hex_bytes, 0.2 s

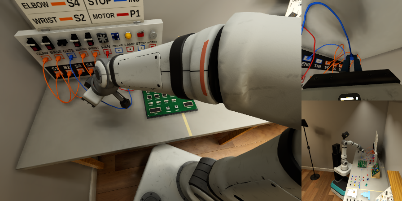R -221 387 279, -57 78 24, -40 -1 -92, 11. Base. Head 21 56. Camera 498, 0 83 56, 100 0 0

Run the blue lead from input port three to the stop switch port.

8366976B592880895BFFF800800800800800
